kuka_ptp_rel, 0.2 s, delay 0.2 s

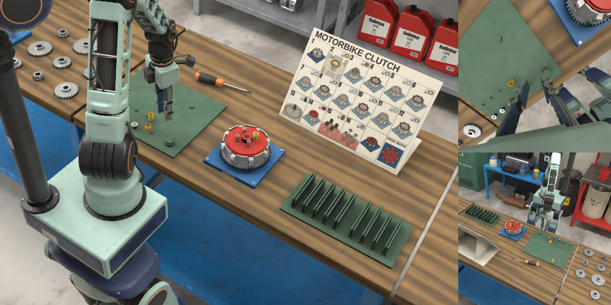R joints -29 21 -8 122 4 38 43, 401 147 990, 0 -1 -100, -42 -91 1, 31. Torso joints 431. Base. Camera -550 -662 2113, 59 36 -72, 56 -83 5

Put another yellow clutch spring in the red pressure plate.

PTP_REL {A1 -1.21, A2 2.56, A3 0.63, A4 -0.04, A5 0.84, A6 -2.50, A7 2.25}
